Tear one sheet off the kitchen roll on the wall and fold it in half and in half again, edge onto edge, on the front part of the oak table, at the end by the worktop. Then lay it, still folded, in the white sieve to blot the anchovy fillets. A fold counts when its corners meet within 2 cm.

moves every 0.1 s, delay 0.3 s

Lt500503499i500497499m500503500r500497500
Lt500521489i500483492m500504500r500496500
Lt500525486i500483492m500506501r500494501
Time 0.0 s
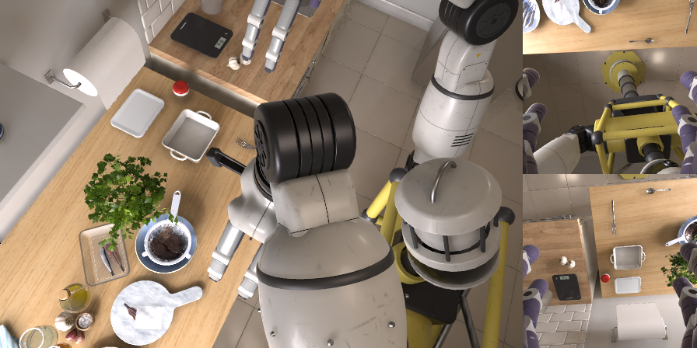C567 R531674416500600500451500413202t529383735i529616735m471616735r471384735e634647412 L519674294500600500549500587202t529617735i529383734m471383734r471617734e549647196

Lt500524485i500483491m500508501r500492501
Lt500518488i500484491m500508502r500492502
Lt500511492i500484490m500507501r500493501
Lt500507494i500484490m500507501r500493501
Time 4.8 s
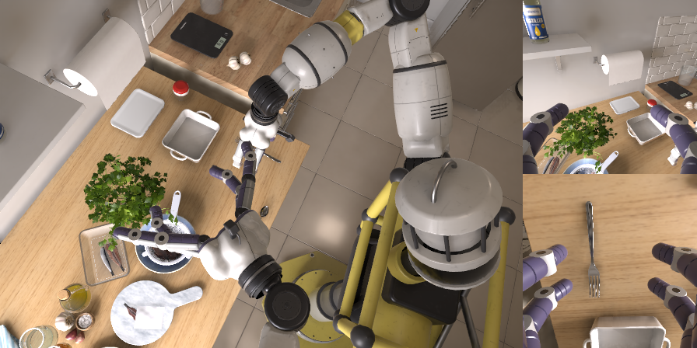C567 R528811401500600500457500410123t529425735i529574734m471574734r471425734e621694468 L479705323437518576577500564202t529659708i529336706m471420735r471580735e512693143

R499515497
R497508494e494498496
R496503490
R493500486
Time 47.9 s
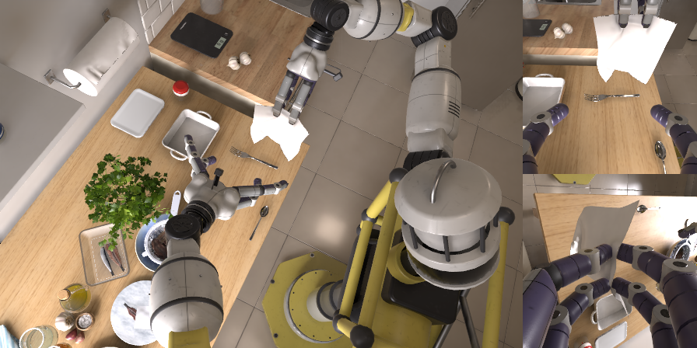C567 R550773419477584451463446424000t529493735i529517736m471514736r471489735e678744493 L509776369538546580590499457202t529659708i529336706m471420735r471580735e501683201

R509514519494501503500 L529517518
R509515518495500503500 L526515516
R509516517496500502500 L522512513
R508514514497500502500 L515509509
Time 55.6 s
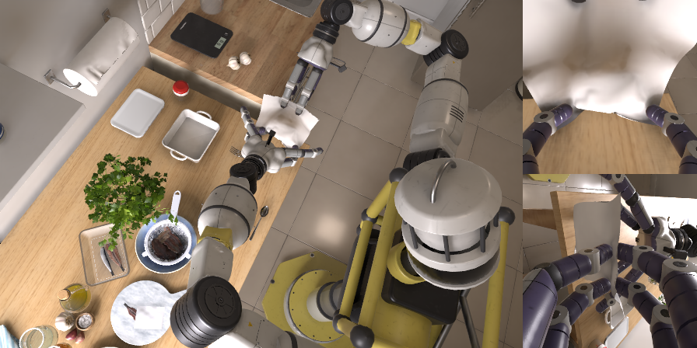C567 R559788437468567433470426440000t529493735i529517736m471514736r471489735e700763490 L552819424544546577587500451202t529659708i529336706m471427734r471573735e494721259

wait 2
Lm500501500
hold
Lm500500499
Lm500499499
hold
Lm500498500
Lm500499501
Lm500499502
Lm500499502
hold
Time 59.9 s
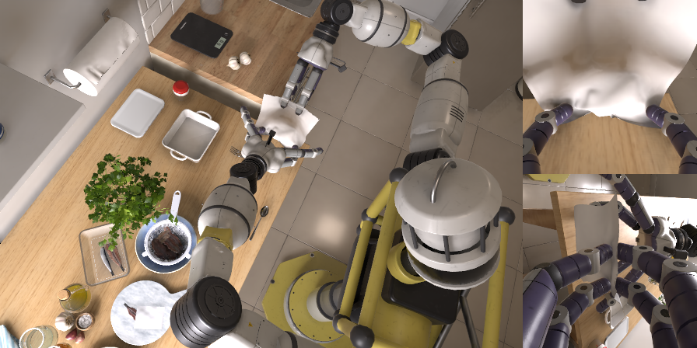C567 R559788437468567433470426440000t529493735i529517736m471514736r471489735e700763490 L552818424544546577587500451202t529659708i529336706m471427736r471573735e494721258

L500502500500500501500m500501500
Lm500501502r500501501
Lm500500502r500502501
Lm500486500r500516499
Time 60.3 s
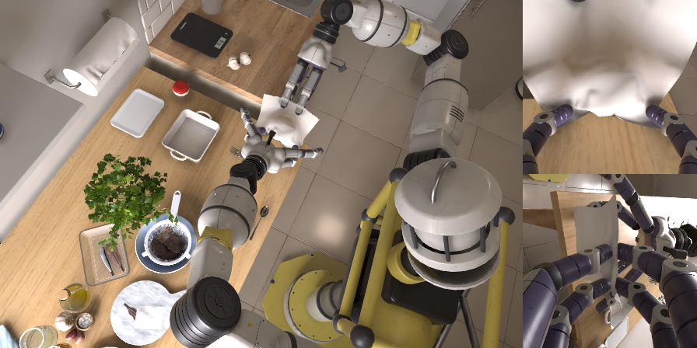C567 R559788437468567433470426440000t529493735i529517736m471514736r471489735e700763490 L552819424544546577587500451202t529659708i529336706m471428733r471572734e493722258

Lm500483499r500517499
Lm500483498r500517498
Lm500483498r500517497
Lm500491500r500517497
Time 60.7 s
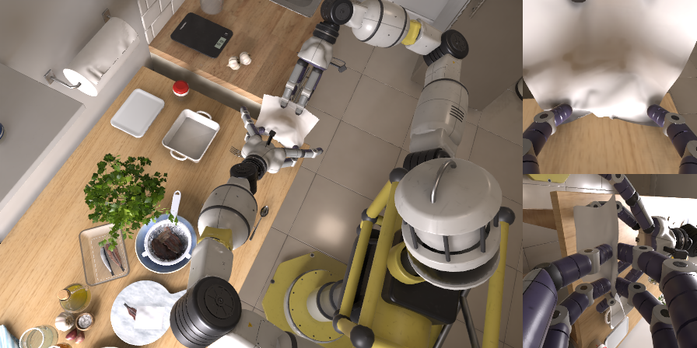C567 R559788437468567433470426440000t529493735i529517736m471514736r471489735e700763490 L552819424544546577587500451202t529659708i529336706m471422735r471579735e493721258

Lr500514498
Lm500497501r500506500
Lm500497501r500497503
Lm500497501r500494504
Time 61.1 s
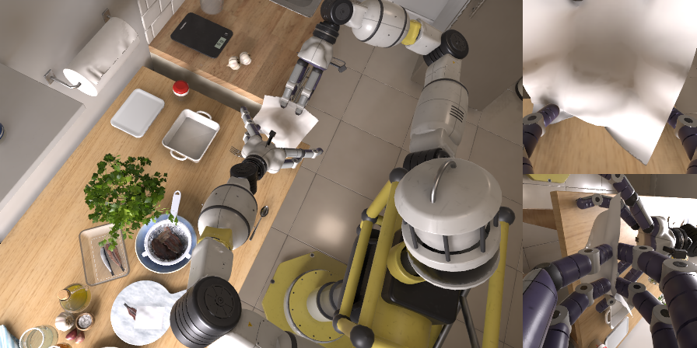C567 R559788437468567433470426440000t529493735i529517736m471514736r471489735e700764490 L552819424544547577587500451202t529659708i529336706m471405733r471599732e493722259

Lm500497501r500494504
Lm500496501r500493504
Lm500495500r500491503
Lm500495499r500490502
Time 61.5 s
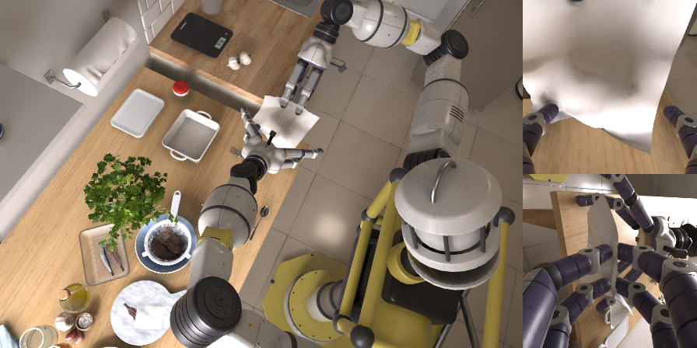C567 R559788437468567433470426440000t529493735i529517736m471514736r471489735e700763490 L553819423544547577587500451202t529659708i529336706m471403735r471601734e493721258

Lm500496498r500494500
Lm500497497r500500498
Lm500500499r500505496
Lm500501500r500506496
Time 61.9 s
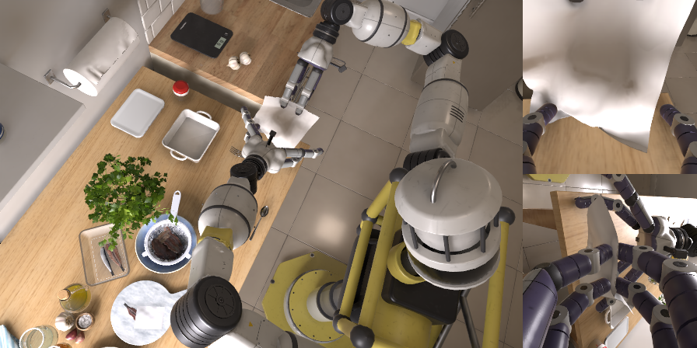C567 R559788437468567433470426439000t529493735i529517736m471514736r471489735e700764490 L553819423544547577587500450202t529659708i529336706m471400735r471596737e494721259

Lm500501501r500508496
Lm500501501r500507498
Lm500501501r500502501
Lm500500501r500494504
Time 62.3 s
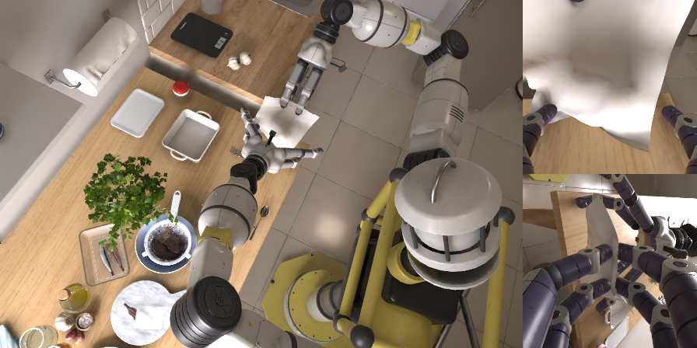C567 R559788437468567433470426440000t529493735i529517736m471514736r471489735e700764490 L552819424544547577587500451202t529659708i529336706m471401734r471599733e493722259

Lr500494504
Lm500499500r500493504
Lr500491504
Lm500498498r500489503
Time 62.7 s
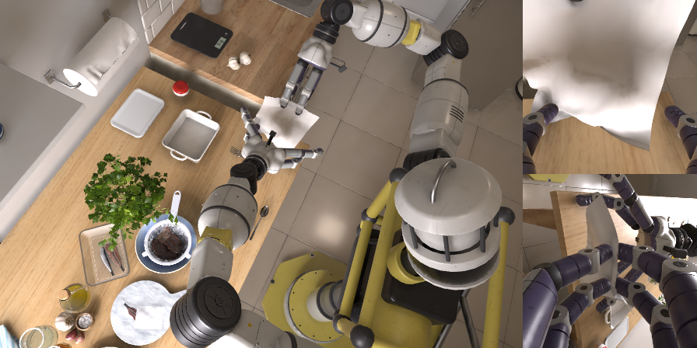C567 R559788437468567433470426440000t529493735i529517736m471514736r471489735e700764490 L552819423544547577587501451202t529659708i529336706m471402735r471602733e493722258

Lr500490501
Lr500496499
Lm500499500r500502497
Lm500499501r500506496
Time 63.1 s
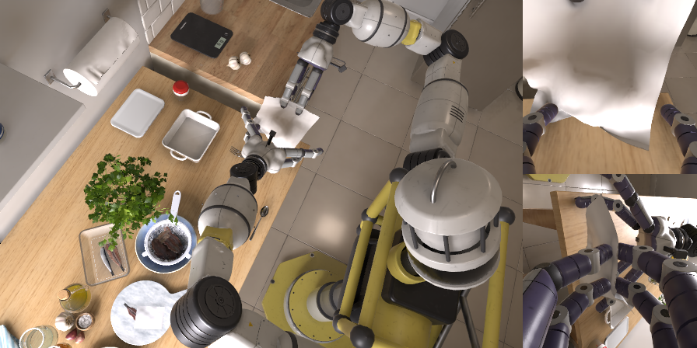C567 R559788437468567433470426440000t529493735i529517736m471514736r471489735e700764490 L553819423544547577587500450202t529659708i529336706m471402735r471596737e494721259

Lr500508496
Lm500498501r500509497
Lm500497500r500507499
Lm500496500r500499503
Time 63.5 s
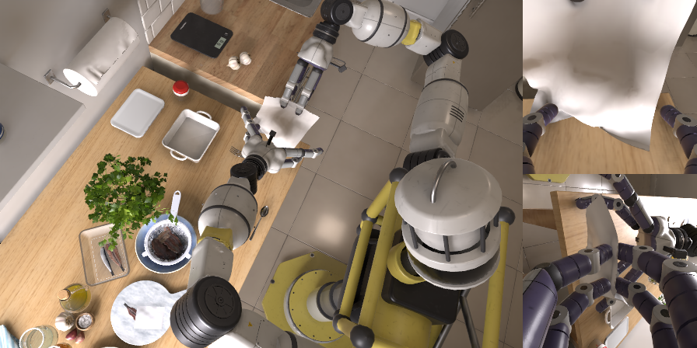C567 R559788437468567433470426440000t529493735i529517736m471514736r471489735e700764490 L553819424544547577587500451202t529659708i529336706m471402735r471598733e494721259

Lm500496499r500494504
Lm500498499r500493504
Lm500500499r500489504
Lr500487503
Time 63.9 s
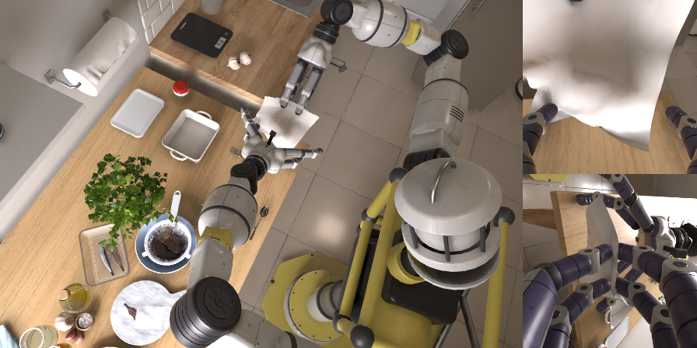C567 R559788437468567433470426440000t529493735i529517736m471514736r471489735e700764490 L553819423544547577587501451202t529659708i529336706m471401735r471604733e493722258

Lr500487502
Lr500493500
Lr500499498
L499502501500500501500r500505496
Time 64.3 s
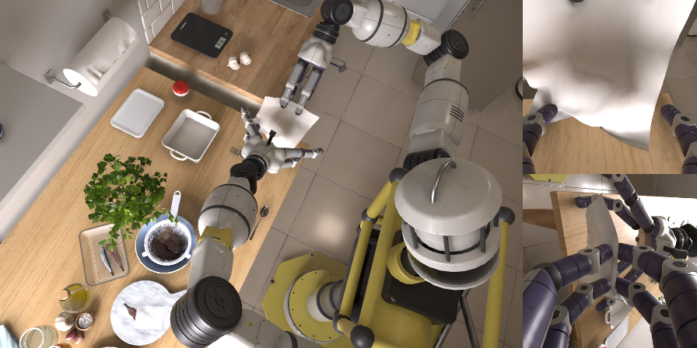C567 R559788437468567433470426439000t529493735i529517736m471514736r471489735e700764490 L553819423544547577587500450202t529659708i529336706m471401735r471596736e494721259

Lr500509496
L500502500m500499500r500513496
Lr500510498
Lm500498500r500502501
Lr500494504
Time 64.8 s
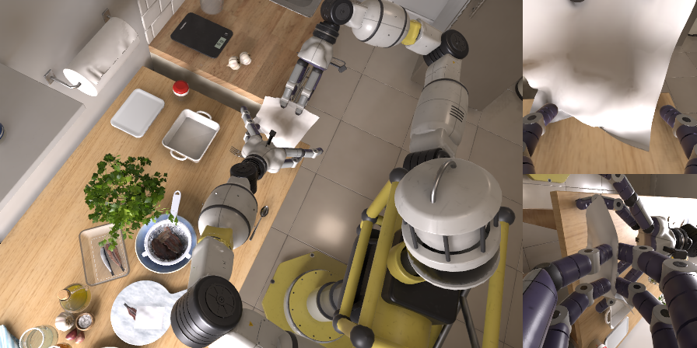C567 R559788437468567433470426440000t529493735i529517736m471514736r471489735e700763490 L553819424544547577587500450202t529659708i529336706m471402735r471597733e494721259

hold
Lm500500499r500492502
Lr500489502
Lr500487502
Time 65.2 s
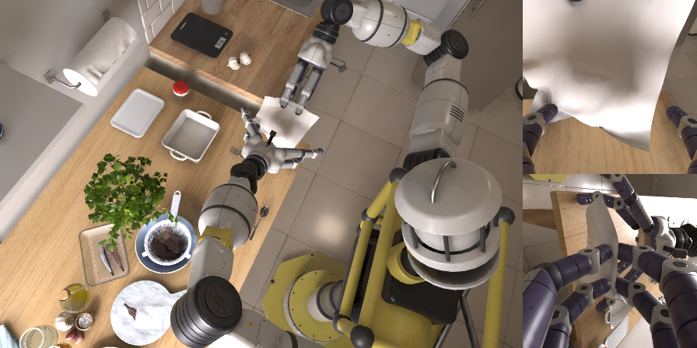C567 R559788437468567433470426440000t529493735i529517736m471514736r471489735e700763490 L553819423544547577587501450202t529659708i529336706m471402735r471605732e494721259

Lm500500501r500487502
hold
Lm500500502r500497501
Lr500504500
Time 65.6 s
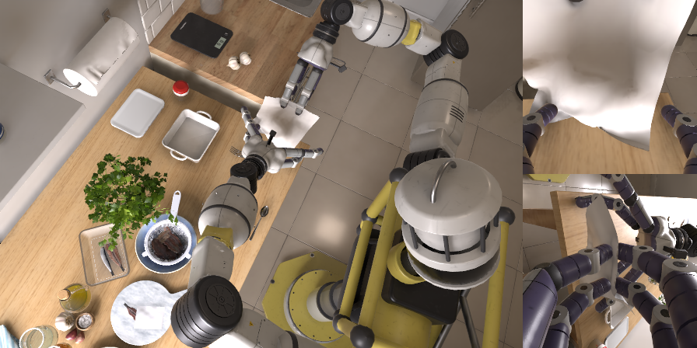C567 R559788437468567433470426440000t529493735i529517736m471514736r471489735e700763490 L553819423544547577587500450202t529659708i529336706m471402734r471598735e494721259

hold
hold
hold
hold
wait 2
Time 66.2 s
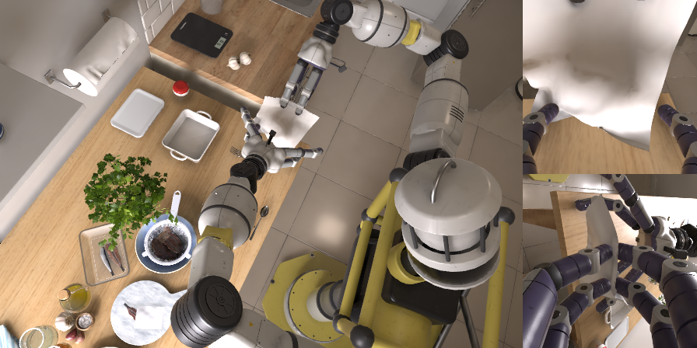C567 R559788437468567433470426440000t529493735i529517736m471514736r471489735e700763490 L552819424544547577587500451202t529659708i529336706m471403736r471593736e494721259

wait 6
L499495499
L498487496
L495479491m500499498r500504499
L493476487r500504499
L493481487m500499499
L496491493
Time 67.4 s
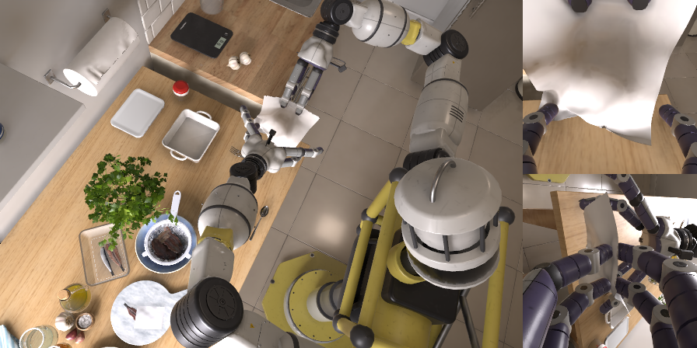C567 R559788437468567433470426440000t529493735i529517736m471514736r471489735e700764490 L552815422543547577587500451202t529659708i529336706m471402736r471595736e494719258

hold
hold
L500500500500500500500
L499498497
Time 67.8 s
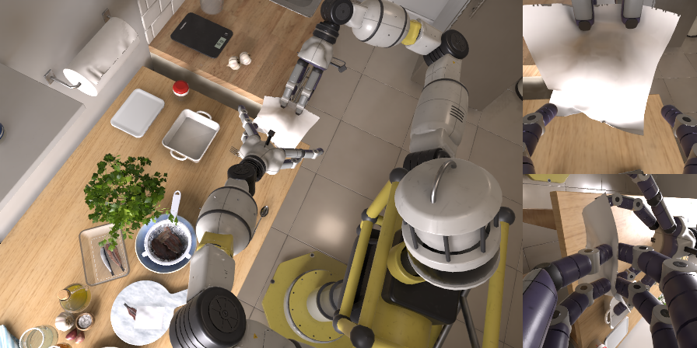C567 R559788437468567433470426440000t529493735i529517736m471514736r471489735e700764490 L550808418543547577587500451202t529659708i529336706m471401735r471598735e495711252

L494490489
L490483483
L492486487
L498494495
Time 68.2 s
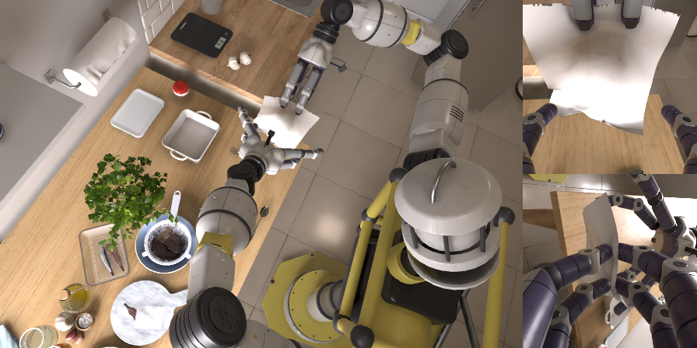C567 R559788437468567433470426440000t529493735i529517736m471514736r471489735e700763490 L549808417543547577587500451202t529659708i529336706m471401735r471598735e495710252

hold
L500501501
hold
hold
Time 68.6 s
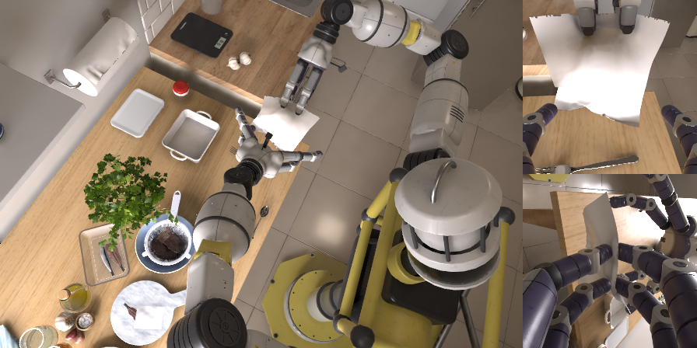C567 R559788437468567433470426439000t529493735i529517736m471514736r471489735e700763490 L547803412543547577587501451202t529659708i529336706m471401735r471598735e495706246

hold
hold
hold
hold
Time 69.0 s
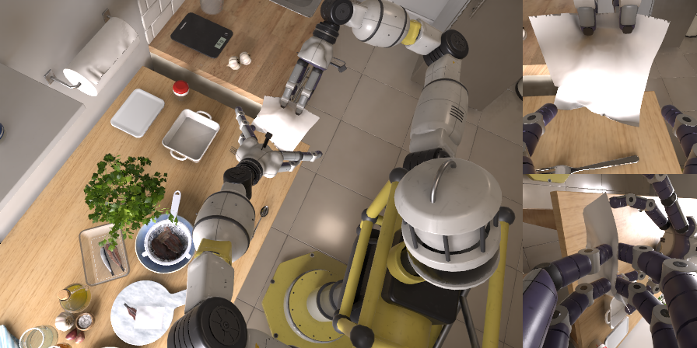C567 R559788437468567433470426440000t529493735i529517736m471514736r471489735e700764490 L547803413543547577587500451202t529659708i529336706m471401735r471598735e495706247

hold
hold
hold
hold
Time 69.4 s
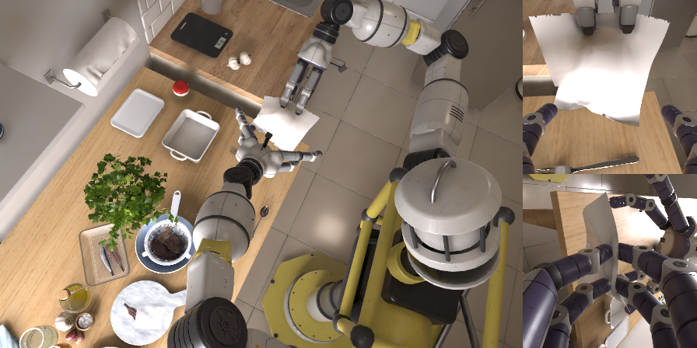C567 R559788437468567433470426440000t529493735i529517736m471514736r471489735e700764490 L547803413543547577587500451202t529659708i529336706m471401735r471598735e495706247

hold
hold
hold
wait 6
Lm500511501r500489501
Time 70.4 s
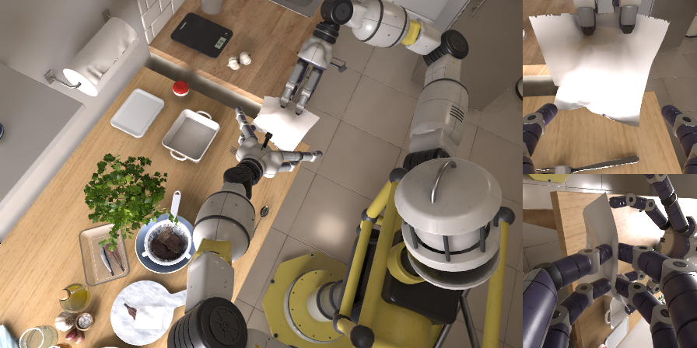C567 R559788437468567433470426440000t529493735i529517736m471514736r471489735e700764490 L547803413543547577587500451202t529659708i529336706m471401735r471598735e495706247

hold
Lm500510501r500490501
Lm500508500r500492500
Lm500507499r500494499
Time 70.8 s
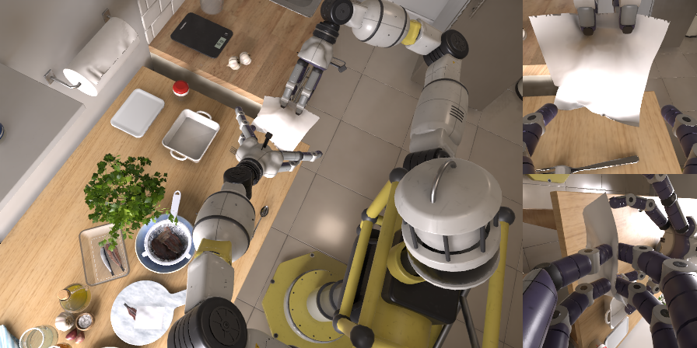C567 R559788437468567433470426440000t529493735i529517736m471514736r471489735e700764490 L547803413543547577587500451202t529659708i529336706m471404735r471596735e495706247

Lm500506499r500495499
hold
hold
hold
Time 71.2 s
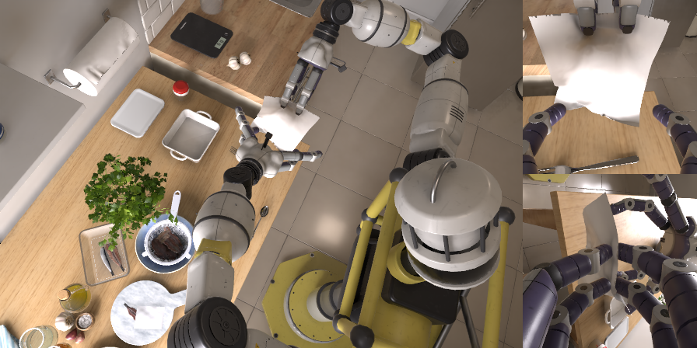C567 R559788437468567433470426440000t529493735i529517736m471514736r471489735e700764490 L547803413543547577587500451202t529659708i529336706m471417735r471583735e495706247

L499504506500503500500
L498509514500506500500
L497515521500509500500
L497518522500509500500
L498518519500508500500
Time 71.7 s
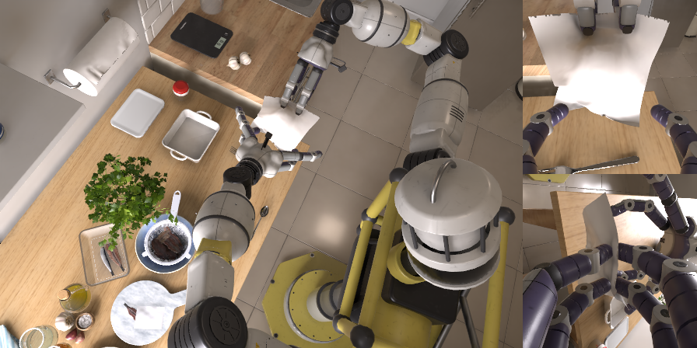C567 R559787437468567433470426440000t529493735i529517736m471514736r471489735e700763490 L547804413544547576586501450202t529659708i529336706m471420735r471581735e496706248

R500501500 L499517514500505500500
R500506502499500501500 L499514508
R500511503 L501512504
R500515504498500501500 L500510502
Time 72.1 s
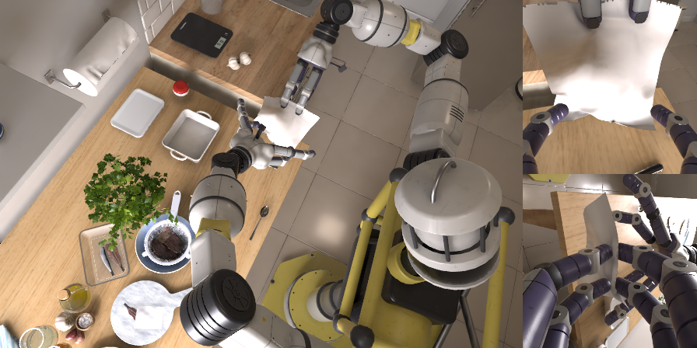C567 R559788437468568433470426439000t529493735i529517736m471514736r471489735e699763490 L546811422555547569578500437202t529659708i529336706m471420735r471581735e500711262

R499517504498501501500 L500510501
R499516504498501501500 L500509500
R500513503 L501508500
R500507502
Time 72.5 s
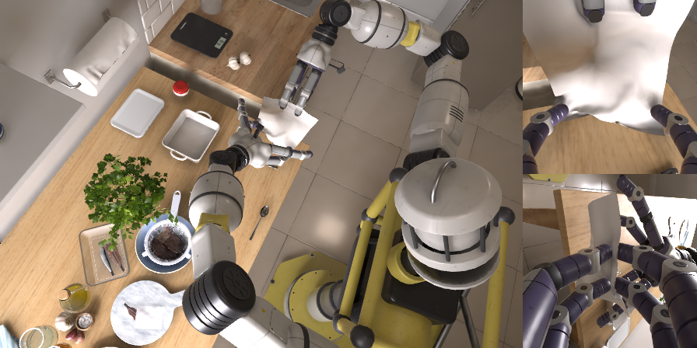C567 R559792438468566432471425440000t529493735i529517736m471514736r471489735e701764490 L546816424556547568577500436202t529659708i529336706m471420735r471581735e500716266

L500504500
hold
Lr500499500
hold
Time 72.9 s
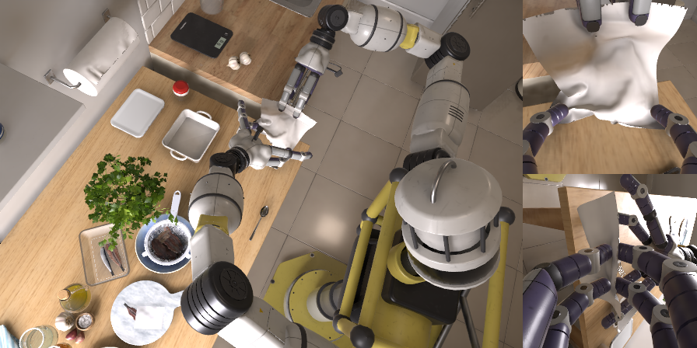C567 R559797439467564431472423442000t529493735i529517736m471514736r471489735e702766489 L546819424556547568577500437202t529659708i529336706m471420735r471581735e499718266

hold
hold
hold
hold
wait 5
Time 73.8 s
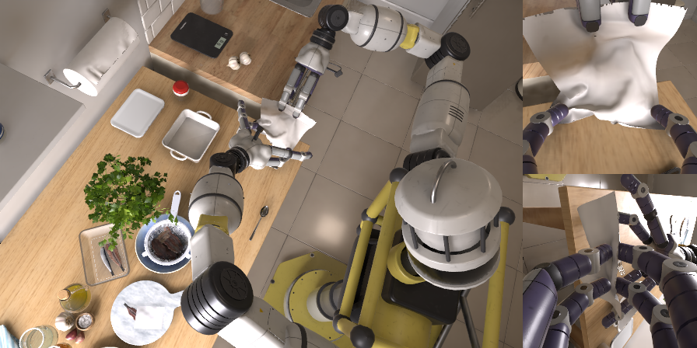C567 R559797439467565431471424442000t529493735i529517736m471514736r471489735e702766489 L546819424556547568577500437202t529659708i529336706m471420734r471581734e499718266

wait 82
Lm500495500r500503500
Lm500486498r500512499
Lm500483498r500516498
Lm500483497r500517497
Lm500486498r500515498
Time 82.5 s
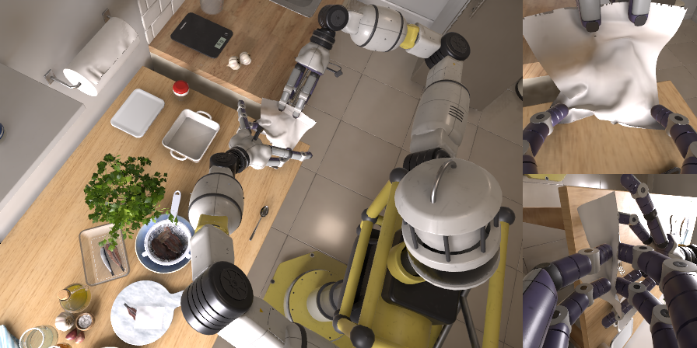C567 R559797439467565431471424442000t529493735i529517736m471514736r471489735e702766489 L546819424556547568577500437202t529659708i529336706m471420735r471581734e499718266

Lm500491499r500509499
Lm500499502r500501502
hold
hold
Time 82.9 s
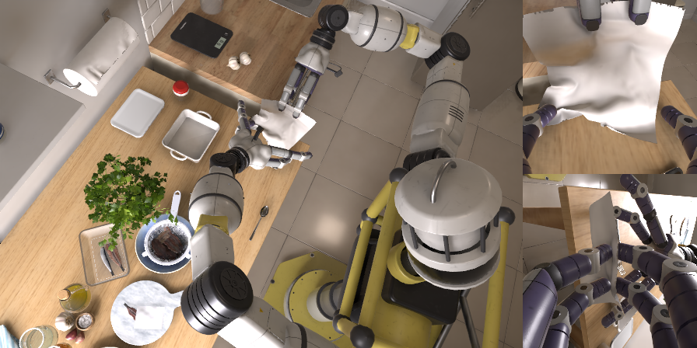C567 R559797440467565431471424442000t529493735i529517736m471514736r471489735e702766489 L546819424556547568577500437202t529659708i529336706m471401732r471597732e499718266

hold
hold
hold
hold
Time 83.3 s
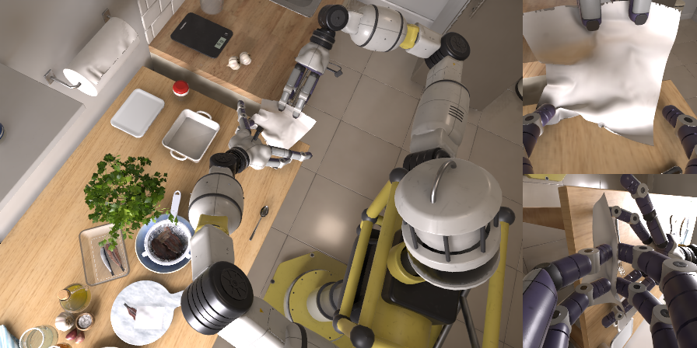C567 R559797439467565431471424442000t529493735i529517736m471514736r471489735e702766489 L546819424556547568577500437202t529659708i529336706m471399733r471599734e499718266

hold
hold
hold
hold
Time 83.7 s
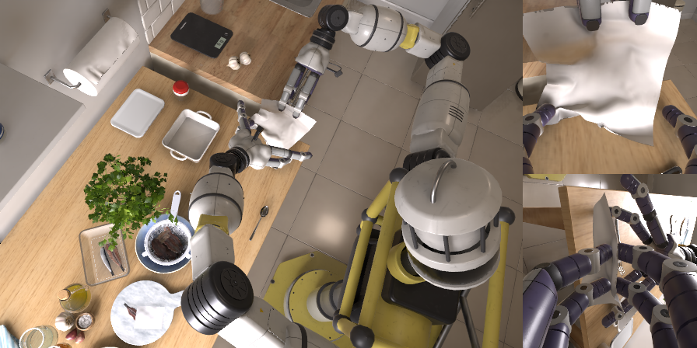C567 R559797439467565431471424442000t529493735i529517736m471514736r471489735e702766489 L546819424556547568577500437202t529659708i529336706m471398733r471599734e499718266

hold
hold
hold
hold
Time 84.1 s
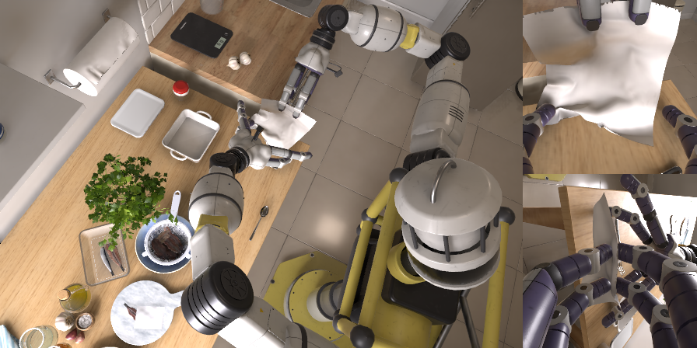C567 R559797439467565431471424442000t529493735i529517736m471514736r471489735e702766489 L546819424556547568577500437202t529659708i529336706m471398733r471599734e499718266

hold
hold
hold
hold
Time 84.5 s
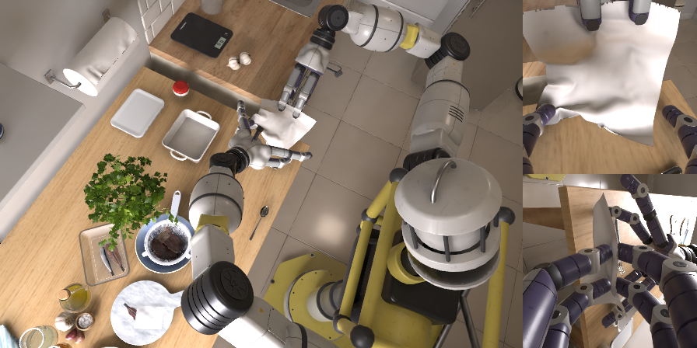C567 R559797439467565431471424442000t529493735i529517736m471514736r471489735e702766489 L546819424556547568577500437202t529659708i529336706m471398733r471599734e499718266

hold
hold
hold
hold
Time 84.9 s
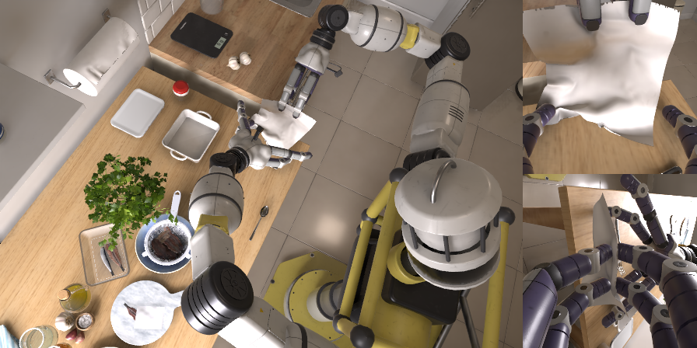C567 R559797439467565431471424442000t529493735i529517736m471514736r471489735e702766489 L546819424556547568577500437202t529659708i529336706m471398733r471599734e499718266

hold
hold
hold
L502501497499498499500
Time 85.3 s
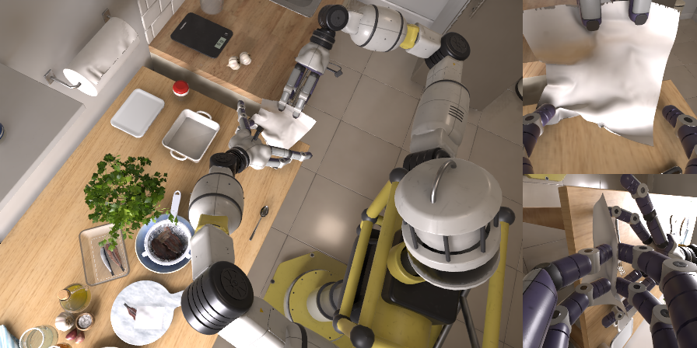C567 R559797439467565431471424442000t529493735i529517736m471514736r471489735e702766489 L546819424556547568577500437202t529659708i529336706m471398733r471599734e499718266

L502500492498496498500
L503500489499495498500m500510502r500495501
L502501489499495498500m500514502
L502501492499496499500m500515502
